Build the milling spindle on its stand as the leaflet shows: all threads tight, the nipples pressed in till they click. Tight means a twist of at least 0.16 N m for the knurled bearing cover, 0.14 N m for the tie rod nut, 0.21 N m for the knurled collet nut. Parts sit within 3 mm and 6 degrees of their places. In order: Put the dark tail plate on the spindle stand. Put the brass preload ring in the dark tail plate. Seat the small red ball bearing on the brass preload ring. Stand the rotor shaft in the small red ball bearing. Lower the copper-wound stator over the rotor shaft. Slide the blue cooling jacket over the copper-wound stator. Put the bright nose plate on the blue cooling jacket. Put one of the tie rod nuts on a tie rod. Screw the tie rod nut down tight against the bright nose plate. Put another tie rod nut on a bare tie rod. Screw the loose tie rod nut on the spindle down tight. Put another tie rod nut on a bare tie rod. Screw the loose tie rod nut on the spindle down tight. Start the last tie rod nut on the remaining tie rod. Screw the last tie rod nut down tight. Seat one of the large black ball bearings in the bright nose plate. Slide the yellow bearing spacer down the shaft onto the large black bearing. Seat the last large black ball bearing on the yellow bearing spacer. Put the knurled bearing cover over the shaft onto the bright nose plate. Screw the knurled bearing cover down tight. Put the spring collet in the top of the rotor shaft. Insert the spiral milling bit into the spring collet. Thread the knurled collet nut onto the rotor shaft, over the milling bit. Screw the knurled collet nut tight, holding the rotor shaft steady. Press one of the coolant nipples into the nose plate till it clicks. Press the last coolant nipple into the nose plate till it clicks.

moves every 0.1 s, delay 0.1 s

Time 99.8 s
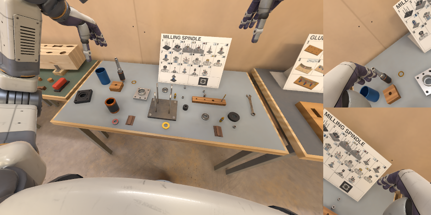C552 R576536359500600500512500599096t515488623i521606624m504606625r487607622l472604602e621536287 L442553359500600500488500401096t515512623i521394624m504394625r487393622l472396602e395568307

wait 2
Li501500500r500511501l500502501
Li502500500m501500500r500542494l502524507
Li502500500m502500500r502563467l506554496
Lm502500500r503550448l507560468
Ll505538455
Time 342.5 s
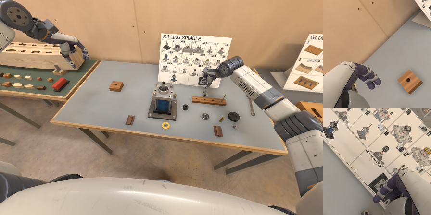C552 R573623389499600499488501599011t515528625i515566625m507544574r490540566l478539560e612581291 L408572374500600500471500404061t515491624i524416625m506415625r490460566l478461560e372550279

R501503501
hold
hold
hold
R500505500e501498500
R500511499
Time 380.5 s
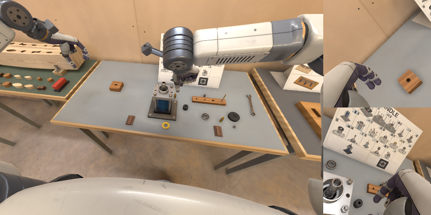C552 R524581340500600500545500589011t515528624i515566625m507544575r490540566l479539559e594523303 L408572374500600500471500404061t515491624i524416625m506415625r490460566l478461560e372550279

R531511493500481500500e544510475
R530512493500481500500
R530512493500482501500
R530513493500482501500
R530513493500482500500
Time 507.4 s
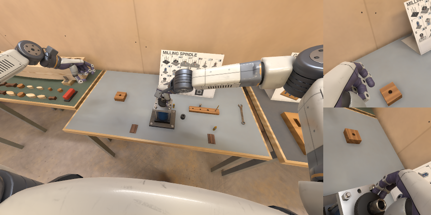C552 R506617353500600500444500583053t515510624i524579626m506578625r490540566l479539560e594540307 L408598374537592488471500404030t516484607i516422608m506457574r490460566l478461559e371553276

Rt500506500i500497500m500498500
Rt500517499i499492499m500494498r500500498l500500498
Rt501526496i499487498m500489496r500500497
Rt502527495i499487497m499488496r500500497l501500497
Rt502528494i499485497m499486496r500500497
Rt502527495r500500497l501500497
Rr500500497
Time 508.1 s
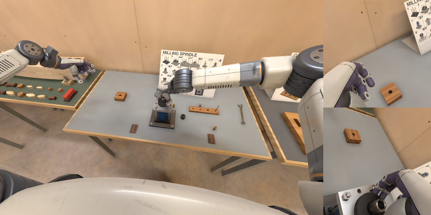C552 R506617353500600500444500583049t515513624i524577625m506575625r490540563l479539557e594540307 L408598374537592488471500404030t516484607i516422608m506457574r490460566l478461559e371553276

Rr500500497l500500498
R500500500500504500500r500501497l500500498e497498501
R500501500499522500500e491500504
R500501500499540500500r500501498l500501498
R500501500500549500500e468507512
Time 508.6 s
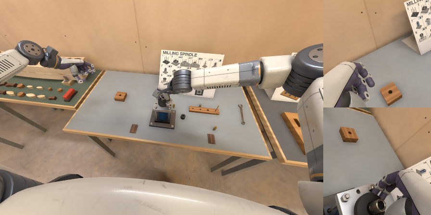C552 R506617353500600500454500589048t512513624i525577625m506575625r490541558l479539553e593540308 L408598374537592488471500404030t516484607i516422608m506457574r490460566l478461559e371553276

R500501500500547499500t512527495r499501499
R497500499500530500500t516527495m500490497r499501499l500501499
R495500498t520526496
Rt523525496i497487498r500501499l500501499
hold
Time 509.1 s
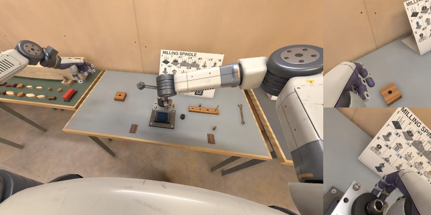C552 R507617353500600500513500599041t502516623i525575625m506571624r490542556l478541551e582543311 L408597374537592488471500404030t516484607i516422608m506457574r490460566l478461559e370553276

Rt517518498i498490498m500495498
Rt505505500i500497499m500498499
Rt499499500i500501500m500501500r500499500
Rt500496500i500503500m500503500
Rt503495500i500505500m500506500r500500501l500499501
Rt510492501i500510500m501512500r500500504l500498504
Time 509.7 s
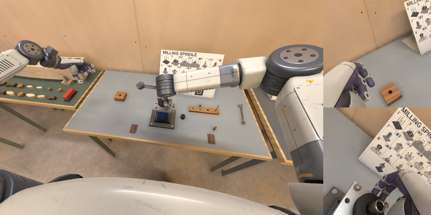C552 R507617353500600500513500599046t500514622i525577625m506574624r490541556l478542551e581543311 L408598374537592488471500404030t516484607i516422608m506457574r490460566l478461559e371553276

Rt513494501i499506500m501512500r500499503l500499503
Rt511497501m501507500r500499506l501499505
Rt505501501m500501501
Rt502502501l501499504
Rr500500502l500500502
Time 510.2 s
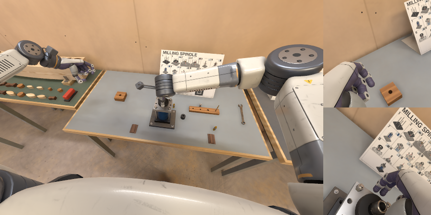C552 R506617353500600500513500599063t514507624i524585625m507586625r490540562l479539557e581543312 L408598374537592488471500404030t516484607i516422608m506457574r490460566l478461559e371553276

Rm500499500r500500502l500500502
Rr500500502
Rr500500502
R500499500
R500495500
R500490500
R500480500e501486498
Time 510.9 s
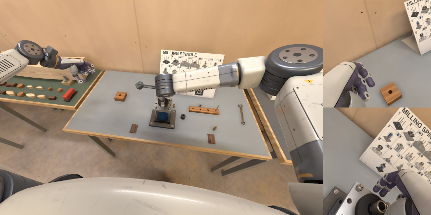C552 R506616353500600500513500599062t514508624i524585625m506585625r490540566l479539559e581542311 L408598374537592488471500404030t516484607i516422608m506457574r490460566l478461559e371553276

R500473500e501481497
R500472500
R500479500
R500488500
hold
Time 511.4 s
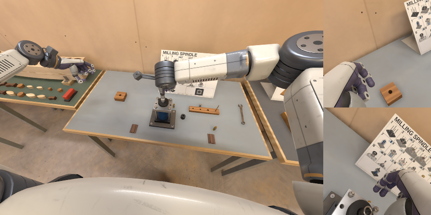C552 R506605353500600500513500599061t514508625i524585625m506585625r490540566l479539559e583535310 L408598374537592488471500404030t516484607i516422608m506457574r490460566l478461559e371553277

hold
R500501500
R500506500
R500512500
R500520500
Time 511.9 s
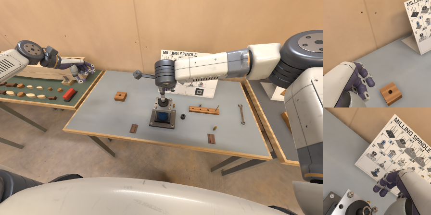C552 R506605353500600500513500599061t514508625i524585625m506585625r490540566l479539559e583535310 L408598374537592488471500404030t516484607i516422608m506457574r490460566l478461559e371553276

R500524500
R500523500e495512503
R499519500e496508502
R500513500
R500507500
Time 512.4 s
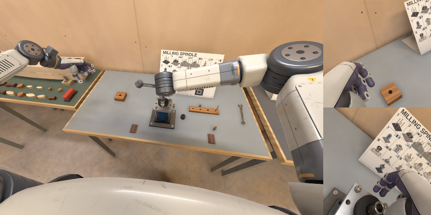C552 R506616353500600500513500599061t514508625i524585625m506585625r490540566l479539559e581541311 L408598374537592488471500404030t516484607i516422608m506457574r490460566l478461559e371553276

R500503500
Rt501501500
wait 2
Rt500499500i500495500m500495500
hold
Ri500495500m500495500
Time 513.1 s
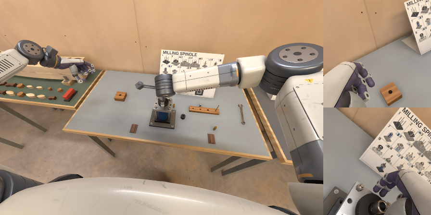C552 R506617353500600500513500599060t515508624i524584625m506584625r490540566l479539559e581542312 L408597374537592488471500404030t516484607i516422608m506457574r490460566l478461559e371553276

Ri500495500m500495500
Ri500495500m500495500
Ri500495500m500495500
Ri500501500m500499500
Rt501511500i499496500m500496499r500500499l500500499
Rt501522498i499491499m500491497r500500497l501500497
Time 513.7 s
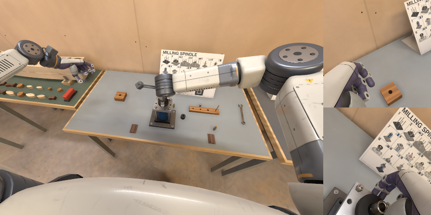C552 R506617353500600500513500599054t515507624i524577625m506576626r490540566l479539559e581542311 L408597374537592488471500404030t516484607i516422608m506457574r490460566l478461559e371553276

R500500500t502529496i499486498m500487496
Rt502526496r500500497l501501497
Rt503529495i499484497m499484496r500500497l501500498
Rm499485496r500500497l500500498
Rr500500497l500500498
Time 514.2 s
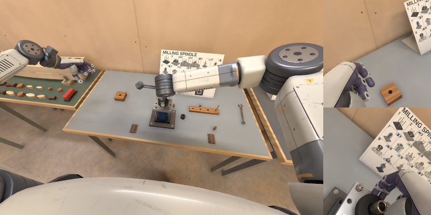C552 R506617353500600500513500599050t514510625i524576625m506575625r490540562l479540556e581542312 L408597374537592488471500404030t516484607i516422608m506457574r490460566l478461559e371553276

hold
Ri498485497r500501497l500501498
hold
hold
R500501500500508500500r499501498l500501498
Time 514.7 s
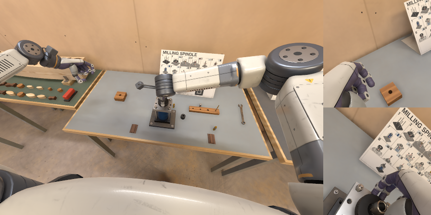C552 R506617353500600500513500599049t514510625i524575625m506574625r490541558l479541552e581542312 L408597374537592488471500404030t516484607i516422608m506457574r490460566l478461559e371553276

R500501500500521500500
R500500500499530499500e473506506
R500500500499533499500t510529495r500502499
R501501500500535499500e472506504
R503501498500536500500t511529495i497488497m499482495
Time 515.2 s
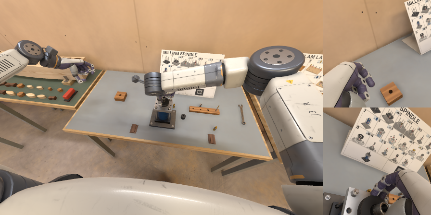C552 R506617353500600500552500585049t510511624i525573625m507577626r490543556l478542551e573544313 L408598374537592488471500404030t516484607i516422608m506457574r490460566l478461559e371553276

R504500497500528500500e483515502
R502500499499515500500t514529495
hold
Rt505528495
hold
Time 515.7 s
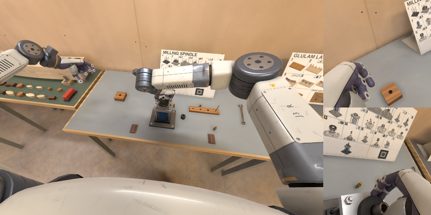C552 R506617353500600500576500565048t517511625i525573625m507576626r490543556l478542551e565549314 L408598374537592488471500404030t516484607i516422608m506457574r490460566l478461559e371553276

Rt502514499i498494499m499491498
Rt501500500i500499500m500499500
Rt500498500i500502500m500502500
Rt500496500i500504500m500504500
Rt500493500i499512500m500510500r500499502l500499501
Rt499495500i499512500m499510499r500496504l500498505
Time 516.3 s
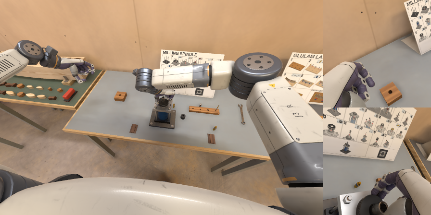C552 R506617353500600500576500565056t516507625i525577625m507579626r490543556l478541551e564549314 L408597374537592488471500404030t516484607i516422608m506457574r490460566l478461559e371553276

Rt499501500i499508500m499505499r500499505l500499504
Rt499503500i499501500r500499503l500499503
Rt499503500i499497500m500499500r500500506l501499505
Rt500507500i499495500m500496500r500499504l501500503
Rt500501500i500501500m500501500r500500502l501500502
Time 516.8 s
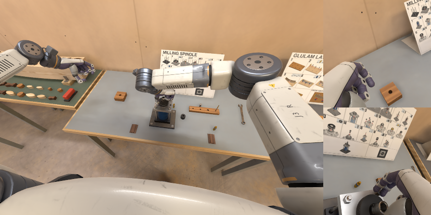C552 R506617353500600500576500565062t515507625i524585625m506585625r490540563l478539557e564549314 L408597374537592488471500404030t516484607i516422608m506457574r490460566l478461559e371553276

Ri500502500m500501500r500500502l500500502
R500498500m500502500
R500494500l500500501
R500486500
R500476500
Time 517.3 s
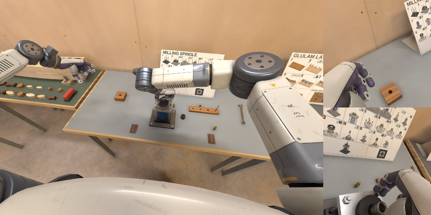C552 R506615353500600500576500565062t515508625i523586625m506585625r490540566l478539560e565548314 L408597374537592488471500404030t516484607i516422608m506457574r490460566l478461559e371553276

R500471500
R500474500
R500482500
hold
hold
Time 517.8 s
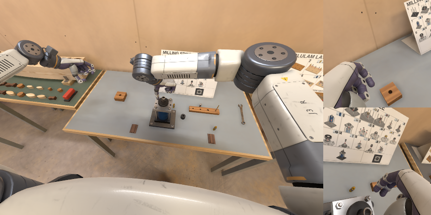C552 R506604353500600500576500565062t515508625i523586625m506585625r490540566l478539560e566542314 L408597374537592488471500404030t516484607i516422608m506457574r490460566l478461559e371553276

R500500500
hold
R504499501500501500500t500511500i500488500m500488500
R510498504500502500500e506494499
R520500508500503500500t500510500i500488500m500488500
R531504512501505500500t500510500i500493500m500493500
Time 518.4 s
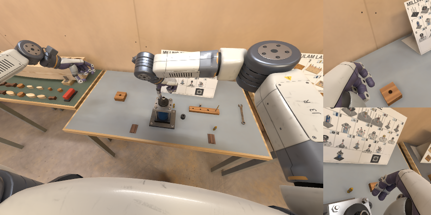C552 R509603354500600500577500563042t515517625i523575625m506575625r490540566l478539560e567542314 L408598374537592488471500404030t516484607i516422608m506457574r490460566l478461559e371553276

R540511514500506500500t500509500i500495500m500495500
R544517516500507500500t500504500i500495500m500496500
R546522517500507500500t500502499i500498500m500498500
R545524517500507500500t500509498i500494499m500495499r500500498l501500498e524509495
R544526516500507500500t500504499i500498500m500499500r499500500l501500500
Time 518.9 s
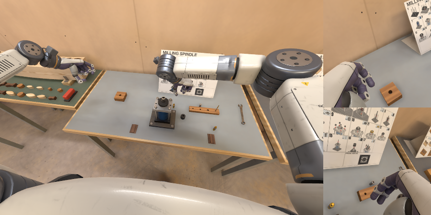C552 R530611362500600500584501554026t516526624i523567625m506568625r490540566l478539560e580545312 L408598374537592488471500404030t516484607i516422608m506457574r490460566l478461559e371553276

R543527516500507500500t500507498i500497499m500497499r500500498l500500499
R543529516500507500500t499496501i500502501m500501501r500500501l500500501
R543529516501507499500i500502500
R542531515501507499500
R540532514500507500500m500501500e510515495
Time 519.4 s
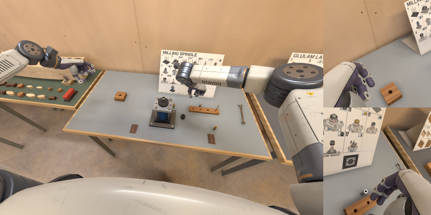C552 R553626371500600500590500543023t515528624i523566625m506566626r490540566l479539559e590552309 L408598374537592488471500404030t516484607i516422608m506457574r490460566l478461559e371553276

R537533514500507500500e506516496
R532533512501507500500e501518498
R526530509501506500500
R517523507500504500500
R509515503500502500500
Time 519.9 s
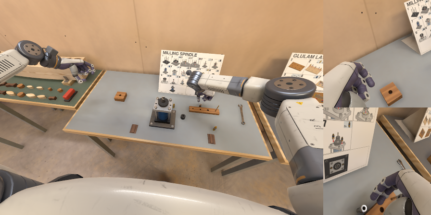C552 R570642377500600500595500532024t515527624i524567625m506567625r490540566l479539560e593562307 L408598374537592488471500404030t516484607i516422608m506457574r490460566l478461559e371553276

R503506501
hold
hold
R499505500
R499512500
R499518500
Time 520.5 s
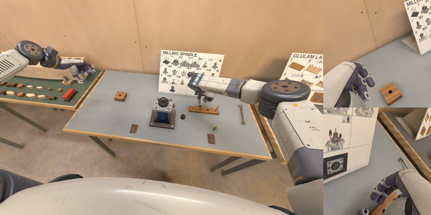C552 R571646378500600500595500531024t515527624i524567625m506567625r490540566l479539560e592565307 L408598374537592488471500404030t516484607i516422608m506457574r490460566l478461559e371553276

R500519501
R500514501
R500509500
hold
hold
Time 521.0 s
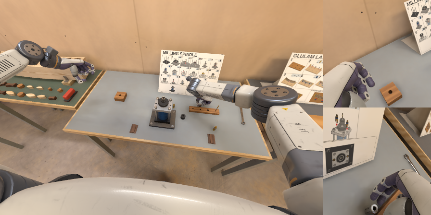C552 R571653378500600500595500531024t515527624i524567625m506567625r490540566l479539560e589570307 L408598374537592488471500404030t516484607i516422608m506457574r490460566l478461559e371553276

hold
R500500500t500506500i500496500m500495500
hold
Ri500496500m500495500
Rt500505500i500496500m500495500
Rt500504500i500496500m500495500
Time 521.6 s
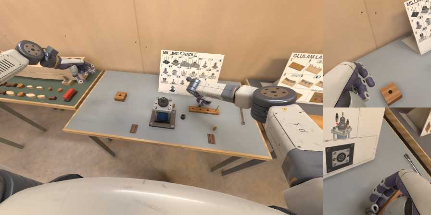C552 R571654378500600500595500531015t515532624i524563625m506562625r490540566l479539560e589570307 L408598374537592488471500404030t516484607i516422608m506457574r490460566l478461559e371553276

Rt500505500i500496500m500494500
Rt500499499i500496500m500500499
Rt500499499i500496500
Rt500506499i500500499m500496499
Rt501511498i499499499m500494499r500500498l500500498
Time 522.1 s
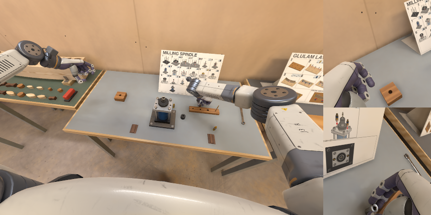C552 R571654378500600500595500531010t515533624i524557625m506560625r490540566l479539560e589570307 L408598374537592488471500404030t516484607i516422608m506457574r490460566l478461559e371553276

Rr500500497
Ri499498499r500500497l501500497
R500498500i500497499m499494497r500500497
R500496500r500500497l501501498
R500488500r500500497l500500498
